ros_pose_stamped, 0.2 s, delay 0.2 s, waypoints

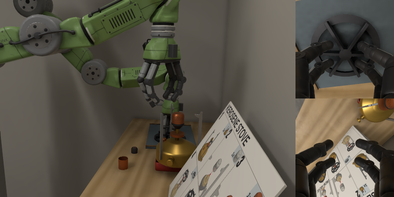R 590 -139 275, 0 0 -100, 80 61 0, 37, tips 19 -27 147, 18 26 147, -18 26 146, -18 -26 146. L 612 251 31, 0 0 -100, 16 99 0, 40, tips 19 29 146, 18 -27 146, -18 -28 146, -18 27 146. Base. Camera 622 -833 427, -9 97 -22, 99 10 2
right_pose: {position: {x: 0.5900, y: -0.1392, z: 0.2754}, orientation: {x: 0.444, y: 0.896, z: -0.001, w: 0.001}}
right_gripper: {position: 0.0371}
right_thumb: {thumb_x: 0.0186, thumb_y: -0.0266, thumb_z: 0.1466}
right_index: {index_x: 0.0184, index_y: 0.0265, index_z: 0.1468}
right_middle: {middle_x: -0.0184, middle_y: 0.0263, middle_z: 0.1465}
right_ring: {ring_x: -0.0184, ring_y: -0.0262, ring_z: 0.1462}
left_pose: {position: {x: 0.6124, y: 0.2512, z: 0.0310}, orientation: {x: -0.079, y: -0.997, z: 0.001, w: 0.002}}
left_gripper: {position: 0.0396}
left_thumb: {thumb_x: 0.0186, thumb_y: 0.0286, thumb_z: 0.1459}
left_index: {index_x: 0.0184, index_y: -0.0270, index_z: 0.1460}
left_middle: {middle_x: -0.0184, middle_y: -0.0277, middle_z: 0.1459}
left_ring: {ring_x: -0.0184, ring_y: 0.0274, ring_z: 0.1458}
base: {forward: 0.0000, left: 0.0000, turn_left: 0.000}

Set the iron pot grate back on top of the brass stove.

right_pose: {position: {x: 0.5894, y: -0.1392, z: 0.2756}, orientation: {x: 0.448, y: 0.894, z: -0.001, w: 0.002}}
right_gripper: {position: 0.0372}
right_thumb: {thumb_x: 0.0187, thumb_y: -0.0265, thumb_z: 0.1465}
right_index: {index_x: 0.0184, index_y: 0.0270, index_z: 0.1463}
right_middle: {middle_x: -0.0184, middle_y: 0.0260, middle_z: 0.1462}
right_ring: {ring_x: -0.0184, ring_y: -0.0261, ring_z: 0.1462}
left_pose: {position: {x: 0.6124, y: 0.2501, z: 0.0230}, orientation: {x: -0.079, y: -0.997, z: 0.000, w: 0.000}}
left_gripper: {position: 0.0457}
left_thumb: {thumb_x: 0.0186, thumb_y: 0.0294, thumb_z: 0.1469}
left_index: {index_x: 0.0184, index_y: -0.0293, index_z: 0.1466}
left_middle: {middle_x: -0.0184, middle_y: -0.0295, middle_z: 0.1467}
left_ring: {ring_x: -0.0184, ring_y: 0.0296, ring_z: 0.1467}
base: {forward: 0.0004, left: 0.0001, turn_left: 0.000}
